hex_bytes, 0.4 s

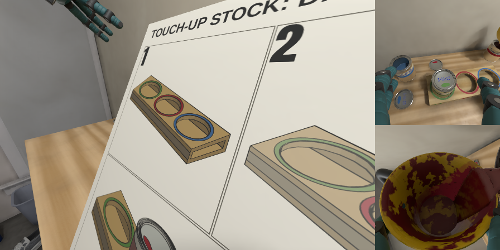R 264 -5 299, -72 -8 68, -12 99 -2, 113, tips 0 -63 146, 12 71 147, -12 63 147. L -206 -100 434, 63 61 47, 60 0 -80, 126, tips 0 75 145, 12 -74 147, -12 -74 147. Base. Head 28 22. Camera 214, 0 37 93, 100 0 0

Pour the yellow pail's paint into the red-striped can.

83A7DE7D38E27F98DE391800800800800800800800800800800800800800800800000800800800800800800800800800800800800800800
